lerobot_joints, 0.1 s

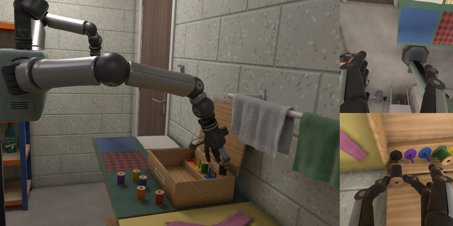R joints 104 44 -121 61 -52 11 23, 753 -442 141, 43 0 -90, 1 100 0, 26, tips 0 -22 145, 23 78 145, 0 21 146, -23 79 145. L joints 6 136 5 121 -72 44 -142, 374 422 342, 0 0 -100, 0 -100 0, 126, tips 0 76 145, 23 -74 147, 0 -74 147, -23 -74 147. Torso joints 724. Base. Camera 205 -1332 527, 34 92 -20, 94 -33 6
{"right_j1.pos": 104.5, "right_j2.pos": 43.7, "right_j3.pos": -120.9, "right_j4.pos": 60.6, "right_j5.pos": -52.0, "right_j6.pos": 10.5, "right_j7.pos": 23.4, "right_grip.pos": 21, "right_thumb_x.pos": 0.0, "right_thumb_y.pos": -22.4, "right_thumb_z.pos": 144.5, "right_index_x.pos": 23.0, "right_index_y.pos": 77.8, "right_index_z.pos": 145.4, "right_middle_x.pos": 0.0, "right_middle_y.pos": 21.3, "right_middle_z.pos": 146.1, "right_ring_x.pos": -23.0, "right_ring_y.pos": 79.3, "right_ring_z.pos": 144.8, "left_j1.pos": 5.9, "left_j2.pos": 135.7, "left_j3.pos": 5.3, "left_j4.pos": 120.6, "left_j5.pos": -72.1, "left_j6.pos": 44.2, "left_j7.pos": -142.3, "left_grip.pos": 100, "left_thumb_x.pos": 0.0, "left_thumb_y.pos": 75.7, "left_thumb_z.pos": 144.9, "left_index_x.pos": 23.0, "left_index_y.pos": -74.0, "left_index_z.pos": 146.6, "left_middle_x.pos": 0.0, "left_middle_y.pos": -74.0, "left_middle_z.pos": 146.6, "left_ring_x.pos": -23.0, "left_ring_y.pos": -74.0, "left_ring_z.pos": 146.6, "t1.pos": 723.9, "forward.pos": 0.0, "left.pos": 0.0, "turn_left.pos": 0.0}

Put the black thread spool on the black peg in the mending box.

{"right_j1.pos": 104.1, "right_j2.pos": 43.6, "right_j3.pos": -120.9, "right_j4.pos": 60.5, "right_j5.pos": -51.7, "right_j6.pos": 10.3, "right_j7.pos": 23.5, "right_grip.pos": 9, "right_thumb_x.pos": 0.0, "right_thumb_y.pos": -14.7, "right_thumb_z.pos": 141.7, "right_index_x.pos": 23.0, "right_index_y.pos": 77.7, "right_index_z.pos": 145.5, "right_middle_x.pos": 0.0, "right_middle_y.pos": 9.2, "right_middle_z.pos": 142.5, "right_ring_x.pos": -23.0, "right_ring_y.pos": 79.0, "right_ring_z.pos": 145.0, "left_j1.pos": 5.9, "left_j2.pos": 135.7, "left_j3.pos": 5.3, "left_j4.pos": 120.5, "left_j5.pos": -72.1, "left_j6.pos": 44.2, "left_j7.pos": -142.3, "left_grip.pos": 100, "left_thumb_x.pos": 0.0, "left_thumb_y.pos": 75.7, "left_thumb_z.pos": 144.9, "left_index_x.pos": 23.0, "left_index_y.pos": -74.0, "left_index_z.pos": 146.6, "left_middle_x.pos": 0.0, "left_middle_y.pos": -74.0, "left_middle_z.pos": 146.6, "left_ring_x.pos": -23.0, "left_ring_y.pos": -74.0, "left_ring_z.pos": 146.6, "t1.pos": 723.9, "forward.pos": 0.0, "left.pos": -0.2, "turn_left.pos": 0.0}
